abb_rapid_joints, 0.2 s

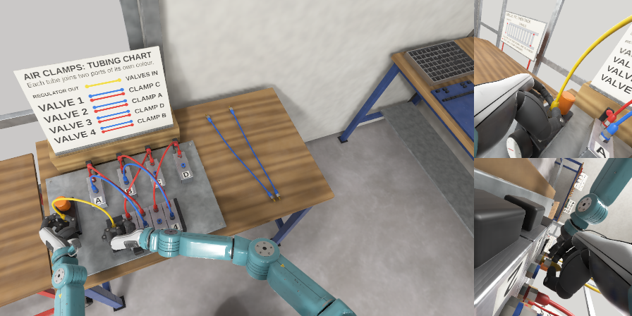R joints 77 -3 -76 53 -156 14 145, 717 135 82, 93 11 -35, -9 99 8, 0, tips 17 36 106, 18 57 107, 7 45 62. L joints 72 25 -60 47 3 -19 132, 823 253 72, 72 -57 -40, -65 -76 -7, 1, tips 21 -35 106, 19 -57 107, 6 -45 63. Torso joints 237. Base. Camera 292 77 1125, 36 -36 -86, -53 -84 12
T_ROB_R: MoveAbsJ [77.4,-2.9,-75.8,52.8,-155.8,13.8,145.4], vmax, fine, tool0;
T_ROB_R: g_MoveTo 0.4;
T_ROB_R: Set_thumb [16.8,35.7,106.0];
T_ROB_R: Set_index [18.5,57.2,107.5];
T_ROB_R: Set_middle [6.7,44.8,62.4];
T_ROB_L: MoveAbsJ [72.1,25.3,-59.9,47.5,3.4,-19.3,132.0], vmax, fine, tool0;
T_ROB_L: g_MoveTo 1.4;
T_ROB_L: Set_thumb [20.6,-34.9,105.7];
T_ROB_L: Set_index [19.1,-57.2,107.3];
T_ROB_L: Set_middle [6.4,-45.3,62.6];
Set_torso [236.8];
Set_base [0.0,0.0,0.0];

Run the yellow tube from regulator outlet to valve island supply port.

T_ROB_R: MoveAbsJ [77.4,-3.3,-76.5,51.1,-155.0,12.7,145.0], vmax, fine, tool0;
T_ROB_R: g_MoveTo 0.0;
T_ROB_R: Set_thumb [21.5,55.1,94.6];
T_ROB_R: Set_index [22.2,38.9,95.3];
T_ROB_R: Set_middle [6.7,44.8,62.5];
T_ROB_L: MoveAbsJ [71.8,24.6,-59.9,45.9,3.1,-18.5,132.1], vmax, fine, tool0;
T_ROB_L: g_MoveTo 0.3;
T_ROB_L: Set_thumb [18.7,-51.9,95.7];
T_ROB_L: Set_index [23.1,-38.2,93.3];
T_ROB_L: Set_middle [6.5,-45.2,62.7];
Set_base [0.0,-0.1,0.0];
